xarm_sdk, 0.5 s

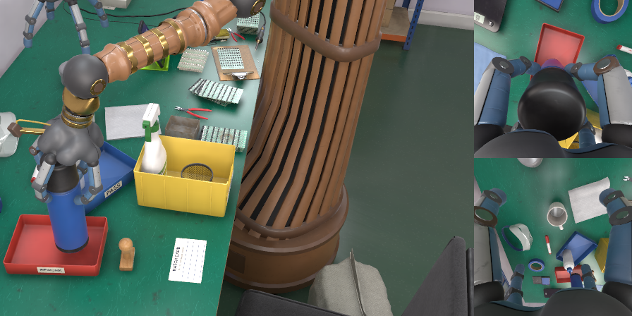R 635 -240 295, 2 0 -100, 0 100 0, 195, tips 0 -110 179, 109 0 179, 0 109 179, -109 0 179. L 871 219 216, 27 -10 -96, 39 -90 20, 67, tips 0 41 176, 43 0 177, 0 -46 177, -44 1 177. Camera 1136 1098 1096, -48 -57 -67, -79 60 6
right.set_servo_cartesian([634.9, -239.5, 295.0, -179.8, 1.4, -179.9])
right.set_gripper_position(850)
right.move_thumb(0.0, -109.6, 178.9)
right.move_index(109.4, -0.1, 179.0)
right.move_middle(0.0, 109.4, 179.0)
right.move_ring(-109.4, -0.1, 179.0)
left.set_servo_cartesian([871.2, 218.9, 215.9, 168.1, -11.6, 26.0])
left.set_gripper_position(292)
left.move_thumb(0.0, 41.2, 176.5)
left.move_index(43.0, 0.4, 176.7)
left.move_middle(0.4, -45.5, 177.4)
left.move_ring(-44.0, 1.0, 177.2)

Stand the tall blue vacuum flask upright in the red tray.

right.set_servo_cartesian([634.5, -239.3, 295.3, -179.7, 1.4, -179.9])
left.set_servo_cartesian([871.0, 219.6, 184.6, 168.1, -11.8, 26.1])
left.set_gripper_position(229)
left.move_thumb(0.0, 23.8, 168.9)
left.move_index(14.0, -2.6, 163.7)
left.move_middle(-0.3, -12.8, 162.3)
left.move_ring(-13.0, -3.0, 163.2)
